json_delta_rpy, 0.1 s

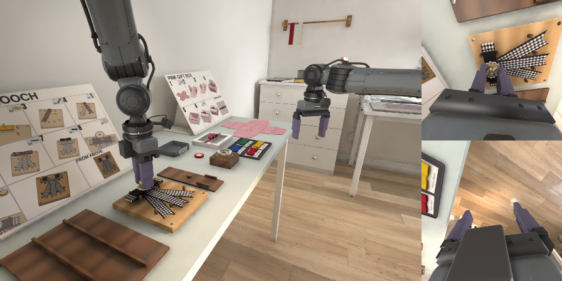R 463 12 74, 0 0 -100, 0 -100 0, 94. L 281 579 49, 0 1 -100, -86 -52 -1, 26. Base. Camera -258 499 344, 93 -16 -34, -17 -98 -1

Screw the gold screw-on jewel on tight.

{"left": {"rotation": {"roll": 0.0, "pitch": 0.0, "yaw": -0.2}, "grip": 0.44}}
